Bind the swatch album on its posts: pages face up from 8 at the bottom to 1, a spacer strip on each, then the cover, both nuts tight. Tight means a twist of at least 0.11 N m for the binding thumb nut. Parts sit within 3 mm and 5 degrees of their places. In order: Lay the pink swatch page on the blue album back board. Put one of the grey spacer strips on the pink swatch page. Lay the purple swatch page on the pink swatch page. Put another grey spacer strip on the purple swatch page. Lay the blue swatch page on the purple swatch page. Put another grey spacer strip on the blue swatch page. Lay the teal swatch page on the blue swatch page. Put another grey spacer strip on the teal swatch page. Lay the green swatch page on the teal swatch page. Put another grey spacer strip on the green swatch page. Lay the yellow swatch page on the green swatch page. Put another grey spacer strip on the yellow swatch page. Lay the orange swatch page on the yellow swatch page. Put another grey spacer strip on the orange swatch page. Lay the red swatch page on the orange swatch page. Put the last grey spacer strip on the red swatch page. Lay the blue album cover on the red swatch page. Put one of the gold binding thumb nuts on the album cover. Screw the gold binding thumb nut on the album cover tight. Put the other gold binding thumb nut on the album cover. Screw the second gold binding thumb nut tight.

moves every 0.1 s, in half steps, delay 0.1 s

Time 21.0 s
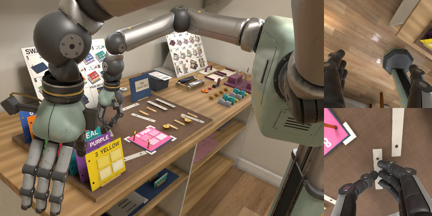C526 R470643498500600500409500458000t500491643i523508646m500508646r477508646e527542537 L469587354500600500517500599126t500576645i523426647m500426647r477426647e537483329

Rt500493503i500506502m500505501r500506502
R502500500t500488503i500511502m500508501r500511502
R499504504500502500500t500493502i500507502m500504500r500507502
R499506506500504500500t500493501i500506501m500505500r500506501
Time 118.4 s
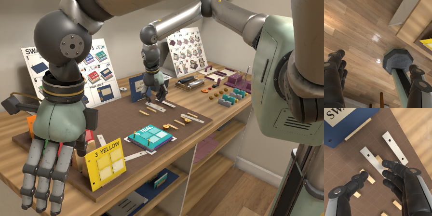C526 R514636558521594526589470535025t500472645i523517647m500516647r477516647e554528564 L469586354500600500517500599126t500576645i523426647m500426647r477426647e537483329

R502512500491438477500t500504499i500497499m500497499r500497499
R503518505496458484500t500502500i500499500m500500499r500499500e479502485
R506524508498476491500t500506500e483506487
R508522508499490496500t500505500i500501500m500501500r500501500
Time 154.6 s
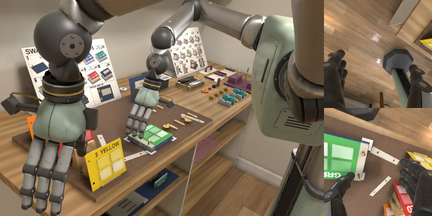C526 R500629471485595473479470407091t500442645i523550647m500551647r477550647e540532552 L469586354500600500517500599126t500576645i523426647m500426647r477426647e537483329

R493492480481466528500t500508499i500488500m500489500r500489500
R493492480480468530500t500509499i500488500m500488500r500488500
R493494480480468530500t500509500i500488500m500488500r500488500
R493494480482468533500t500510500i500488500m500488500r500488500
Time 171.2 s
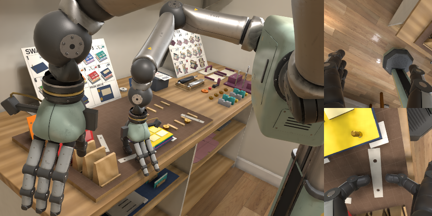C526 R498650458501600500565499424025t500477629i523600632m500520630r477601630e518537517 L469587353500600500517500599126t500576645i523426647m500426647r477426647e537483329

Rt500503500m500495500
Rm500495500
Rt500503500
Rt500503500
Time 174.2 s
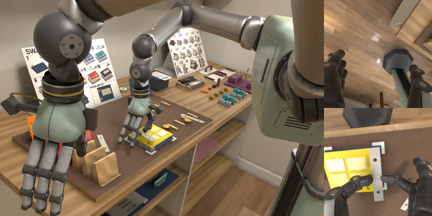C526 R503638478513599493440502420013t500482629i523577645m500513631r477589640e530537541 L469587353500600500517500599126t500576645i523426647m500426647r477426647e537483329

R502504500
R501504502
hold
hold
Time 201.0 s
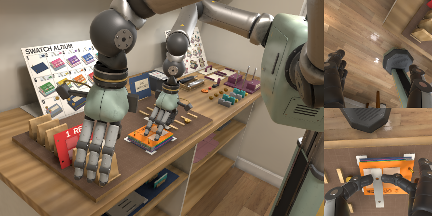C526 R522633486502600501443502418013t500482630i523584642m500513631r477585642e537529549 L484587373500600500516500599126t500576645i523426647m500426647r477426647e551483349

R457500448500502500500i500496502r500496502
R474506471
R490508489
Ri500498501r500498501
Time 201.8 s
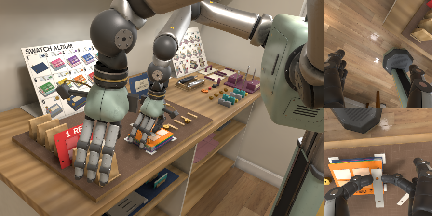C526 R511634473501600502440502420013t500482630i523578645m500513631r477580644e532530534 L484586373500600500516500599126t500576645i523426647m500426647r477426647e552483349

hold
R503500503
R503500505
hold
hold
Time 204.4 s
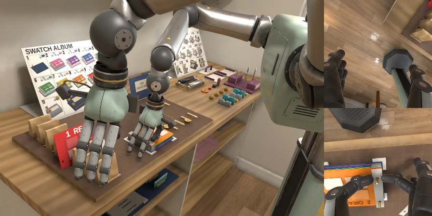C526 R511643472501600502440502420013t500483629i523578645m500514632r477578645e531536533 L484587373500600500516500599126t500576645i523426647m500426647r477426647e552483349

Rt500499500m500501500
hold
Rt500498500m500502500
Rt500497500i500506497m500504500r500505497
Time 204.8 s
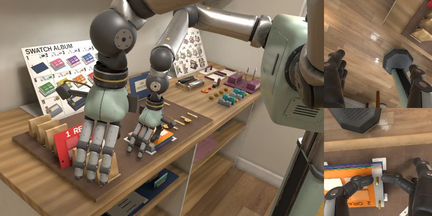C526 R511643472501600501440501420014t500482629i523578645m500514631r477579645e531536534 L484587373500600500516500599126t500576645i523426647m500426647r477426647e552483349

Rt500495500i500508496m500506500r500508496
Rt500493500i500514492m500508500r500512493
Rt500491501i500513492m500509499r500513492
Rt500494500i500513491r500511492
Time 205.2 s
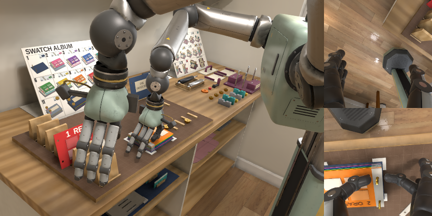C526 R511643472501600501440501420026t500477629i523588640m500521631r477589640e531536534 L484587373500600500516500599126t500576645i523426647m500426647r477426647e552483349

Ri500511492r500509493
Ri500508494
Rr500504497
Ri500502498
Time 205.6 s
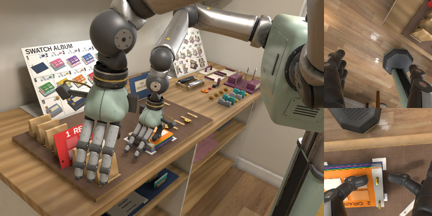C526 R511643472501600501440501420036t500472629i523601630m500526631r477596635e531536534 L484587373500600500516500599126t500576645i523426647m500426647r477426647e552483349

R502498500r500504497
R502490500i500502498r500504496
R502480500i500503497r500504496
R503464503
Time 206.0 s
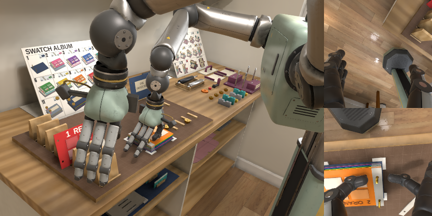C526 R511642472501600501440501420036t500472629i523600631m500526631r477599633e531536534 L484587373500600500516500599126t500576645i523426647m500426647r477426647e552483349

R503452505500500502500e505468505
R501454502e505468505
R502464500e503478503
R502480499
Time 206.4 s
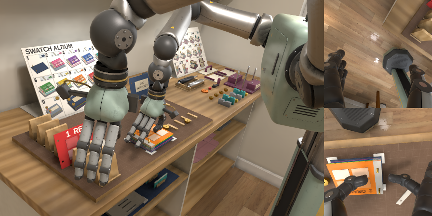C526 R511633472500600501440501420036t500472629i523600631m500526631r477598633e532530535 L484587373500600500516500599126t500576645i523426647m500426647r477426647e552483349

hold
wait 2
Rr500502498
Rt500495506i500499501m500506506r500499501
Rt500482514i500492506m500520514r500491506
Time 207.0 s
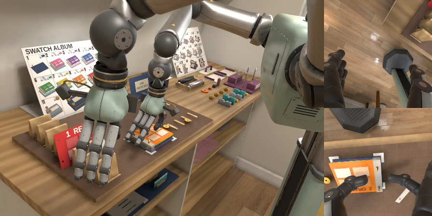C526 R510632472500600501440501420036t500472629i523600631m500526631r477598633e532529535 L484587373500600500516500599126t500576645i523426647m500426647r477426647e552483349

Rt500467517i500481512m500537516r500482511
Rt500459511i500481512m500540510r500483510
Rt500472504i500482509r500485507
Rt500481498m500513499r500491504
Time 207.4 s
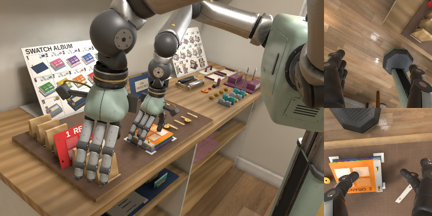C526 R511632472500600501440501420100t500443647i523585642m500561648r477583643e532529535 L484587373500600500516500599126t500576645i523426647m500426647r477426647e552483349

hold
hold
R497498503495494503500t500500499i500497500m500499499r500497500
R489496503490488506500t500505500i500494501m500495500r500494500
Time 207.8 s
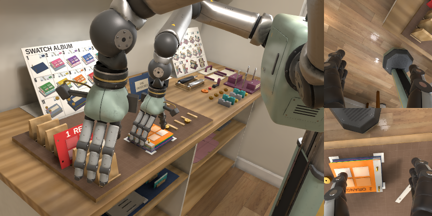C526 R511632472500600501440501420126t500425645i523575646m500574647r477575647e532529535 L484587373500600500516500599126t500576645i523426647m500426647r477426647e552483349

R478494505485478511500t500509500i500492500m500492500r500492500
R468490504480470514500t500510500i500490500m500490500r500490500
R462488505477466517500t500510500i500489500m500490500r500490500
R460490504476464521500t500508500i500489500m500490500r500489500
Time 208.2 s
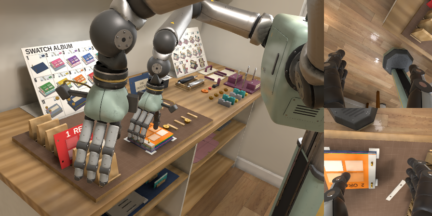C526 R505631472494599490454488412114t500433646i523565647m500565647r477565647e535529543 L484587373500600500516500599126t500576645i523426647m500426647r477426647e552483349

R459492506476464523500t500507500i500489500m500489500r500489500
R461492507478464523500t500506500i500489500m500489500r500489500e525510549
R461492507479466526500t500506499i500489500m500489500r500489500
R462492505481468528500t500507499i500489500m500489500r500489500
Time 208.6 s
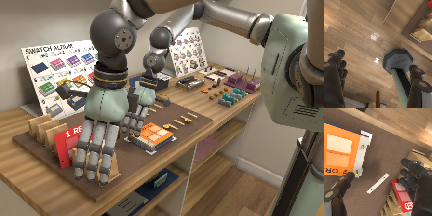C526 R496629473484594470484467407093t500442646i523552647m500552647r477552647e540531555 L484587373500600500516500599126t500576645i523426647m500426647r477426647e552483349

R462492505481468528500t500508499i500489500m500489500r500489500
R462492505482466531500t500509500i500488500m500489500r500489500
R462492505484468533500t500510500i500488500m500489500r500488500
R460492503483470535500t500510500i500488500m500488500r500488500
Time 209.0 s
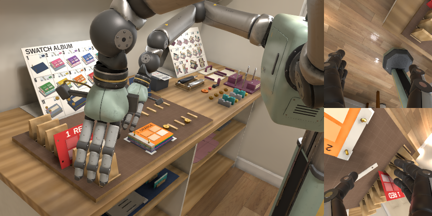C526 R486627473475584452515455412072t500449645i523539647m500540647r477539647e546535564 L484587373500600500516500599126t500576645i523426647m500426647r477426647e552483349

R458490502483472535500t500510500i500488500m500488500r500488500
R458492504485474537500t500510500i500488500m500488500r500488500
R460492503484474539500t500510500i500488500m500488500r500488500e510530511
R460494503486476540500t500511500i500494500m500494500r500494500e503528503
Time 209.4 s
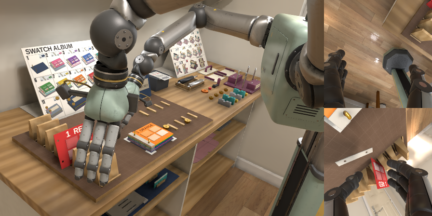C526 R477625473467570436546453425048t500460645i523525647m500526647r477525647e549542569 L484587373500600500516500599126t500576645i523426647m500426647r477426647e552483349

R460496503488478540500t500512500i500494500m500494500r500494500
R461496499488482538500t500513500m500496500
R466504489490486533500t500513500
R472508481492490523500t500502499i500498499m500497499r500497499
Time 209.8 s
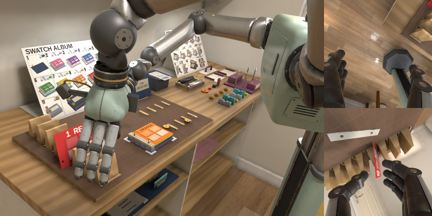C526 R467624473460552424570464438027t500473645i523517647m500518647r477517647e550548569 L484586373500600500516500599126t500576645i523426647m500426647r477426647e552483349

R482512481t500504498i500497499m500496499r500496499
R490510483499498504500t500503500i500500499m500499500r500500499
R498504491500500502500t500502500i500499500r500500499
Rt500504499i500499499m500499499r500499499
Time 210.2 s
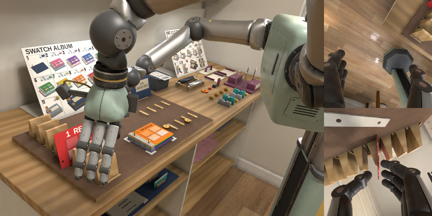C526 R462626469459545421577470443018t500479644i523514646m500514646r477514646e547554565 L484587373500600500516500599126t500576645i523426647m500426647r477426647e552483349

Rt500508497i500496499m500496498r500496499
Rt500509497
R502500500t500508497i500496499m500496499r500496499
R499502496498500500500t500496502i500504501m500504501r500504501
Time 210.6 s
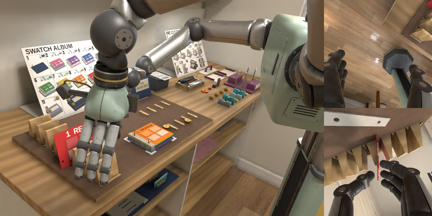C526 R462626468459545421577470443009t500485643i523512645m500512645r477512645e547554565 L484586373500600500516500599126t500576645i523426647m500426647r477426647e552483349

R496504491499500498500t500496503
R492510484497502495500t500495503
R489512477i500500501m500500501r500500501
R489512477499500498500i500501500m500501500r500501500
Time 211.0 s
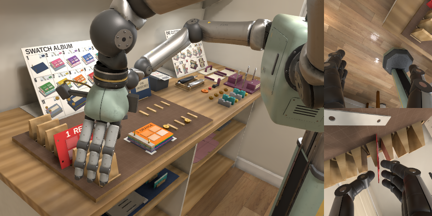C526 R461628466459545420576467443013t500483644i523515646m500515646r477515646e546556562 L484586373500600500516500599126t500576645i523426647m500426647r477426647e552483349

R490510481499500498500t500504499i500498500m500498500r500498500
R497506489t500501500i500499500m500499500r500499500
R499502494t500501500m500499500r500500501
Rt500505498i500497499m500497499r500498499
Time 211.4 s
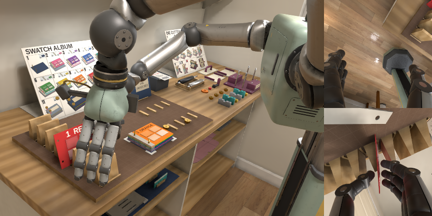C526 R458631462460545420575465444012t500484644i523514646m500514646r477514646e543559558 L484587373500600500516500599126t500576645i523426647m500426647r477426647e552483349

Rt500502500i500497500m500498500r500498500
Rt500504500i500496500m500496500r500495500
Ri500496501
Rt500503501i500496500m500496500r500496500
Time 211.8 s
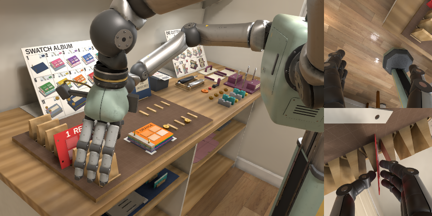C526 R458631461460544420575466444007t500487644i523511646m500512646r477512646e543559558 L484587373500600500516500599126t500576645i523426647m500426647r477426647e552483349

Rt500504500i500495500m500496500r500495500
Rt500504500i500500499m500496500r500495500
Rt500504500i500501500m500501500r500495500
Rt500502499i500497499m500498499r500499499
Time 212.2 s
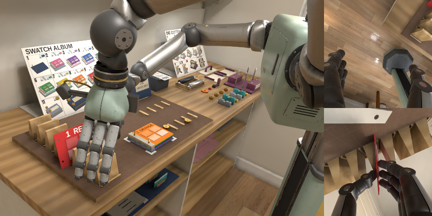C526 R458631461460544420575466444001t500490645i523509647m500509647r477507647e543559558 L484587373500600500516500599126t500576645i523426647m500426647r477426647e552483349

Rt500507496i500493498m500495497r500496497
Rt500512494i500490497m500491497r500493496
R501498502t500513493r500492496
R502492509t500512494m500492497
R504484516
R514474536
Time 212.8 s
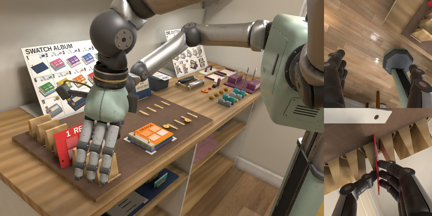C526 R459630462460545420575465444000t500492644i523508647m500508646r477507646e543559558 L484587373500600500516500599126t500576645i523426647m500426647r477426647e552483349

R526464560r500493497e527468548
R543462583e547464567
R556462596498500500500e563468577
R567468595492502492500e570476575
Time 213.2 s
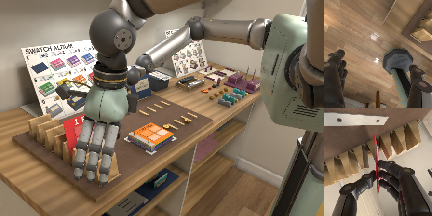C526 R463624473460545420575466443000t500492644i523507647m500508646r477507646e550553568 L484587373500600500516500599126t500576645i523426647m500426647r477426647e552483349

R574474584482502481500e570484565
R581490565468504463500e568510552
R586506550458506446500
R590514543452506437500
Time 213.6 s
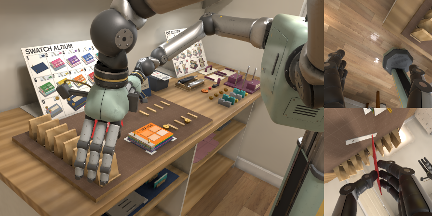C526 R479619491464539416567448447000t500492644i523507647m500508646r477507646e566550583 L484586373500600500516500599126t500576645i523426647m500426647r477426647e552483349

R591516541451506432500
R592520535453502431500
R593522533453498431500
R582522528460496438500
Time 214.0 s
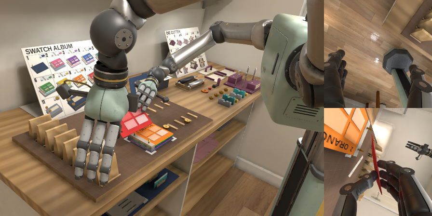C526 R499622500476523406526408471000t500492644i523507647m500508646r477507646e580559590 L484586373500600500516500599126t500576645i523426647m500426647r477426647e552483349

R567522523469496451500
R544518513481498469500
R524512504489498485500
R508506500
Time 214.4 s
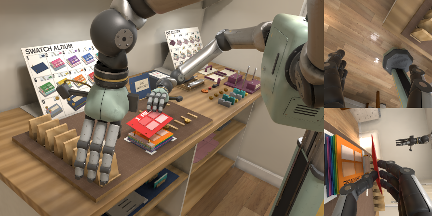C526 R513627505483507402490401494000t500492644i523507647m500508646r477507646e588566591 L484586373500600500516500599126t500576645i523426647m500426647r477426647e551483349

hold
hold
R502498499i500492496
hold
hold
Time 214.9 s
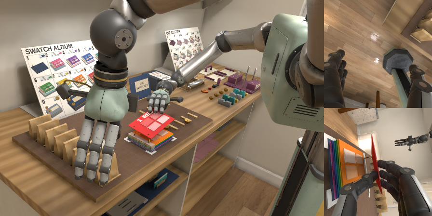C526 R514628505484506401488401496000t500492644i523507647m500508646r477507646e588567591 L484586373500600500516500599126t500576645i523426647m500426647r477426647e551483349

R500498498
R501498496
hold
hold
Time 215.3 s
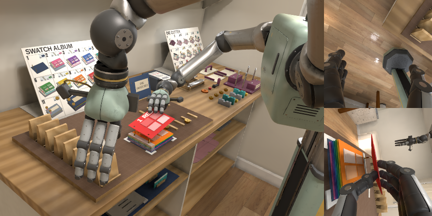C526 R514628505484506401488401496000t500492644i523507647m500508646r477507646e588567591 L484586373500600500516500599126t500576645i523426647m500426647r477426647e551483349

hold
R504498499500500498500
R504498499501500494500
R502502499501498494500
R502506499501498494500e486496497
